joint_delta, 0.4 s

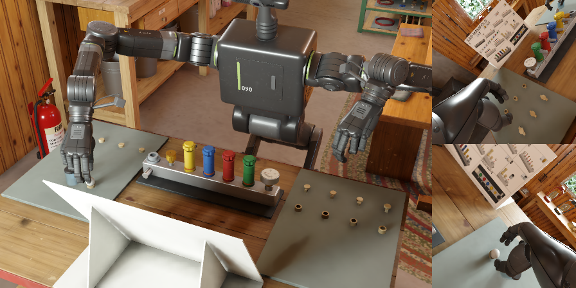R joints 121 51 -112 81 98 -51 9, 637 -300 58, 0 0 -100, 94 34 0, 38, tips 15 20 124, 23 73 125, 6 73 125, -10 40 66, -21 39 60. L joints 151 80 -114 115 101 -75 14, 439 335 163, 0 0 -100, -93 38 0, 29, tips 15 -25 124, 23 -68 125, 6 -69 125, -10 -40 66, -22 -39 60. Torso joints 180. Base. Camera 1540 442 896, -77 -32 -56, -38 92 0

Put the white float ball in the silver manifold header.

R485504483515485531514500t500500500i500501500m500500500l500500500 L498500499500499502500499t500500500m500500500r500500500l500500500 T501 B500500500
